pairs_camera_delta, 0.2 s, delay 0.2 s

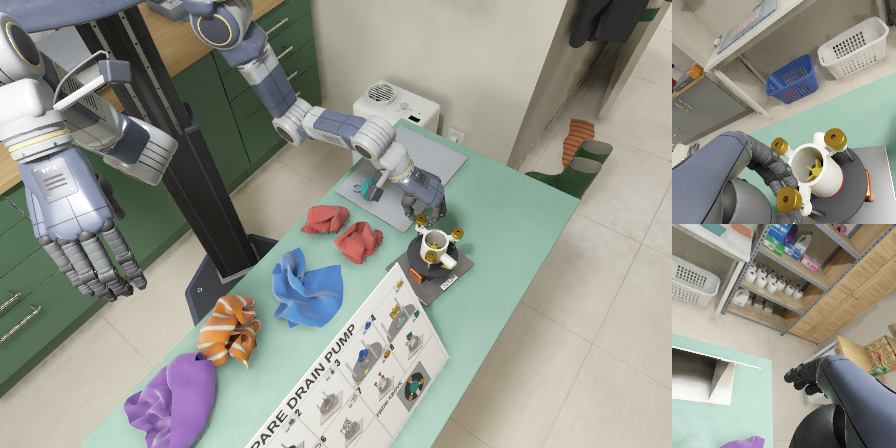R -264 27 539, 7 57 82, 44 72 -53, 96, tips 15 -12 123, 21 106 124, 4 106 125, -13 107 122, -28 104 102. L 191 -12 971, 8 57 82, -95 -21 24, 18, tips 14 -29 124, 24 -61 125, 6 -62 125, -10 -43 56, -22 -42 51. Base. Camera 966, -7 -57 -82

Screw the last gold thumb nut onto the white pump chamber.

R: position x=+0 y=+0 z=+0 rotation rx=+0.0 ry=+0.1 rz=+0.0 | L: position x=+1 y=+7 z=+10 grip=-14 thumb thumb_x=+1 thumb_y=-12 thumb_z=-3 index index_x=-1 index_y=+5 index_z=-2 middle middle_x=+0 middle_y=+7 middle_z=-3 ring ring_x=+0 ring_y=+0 ring_z=+0 little little_x=+0 little_y=+0 little_z=+0 | base forward=+0 left=+0 turn_left=+0.0
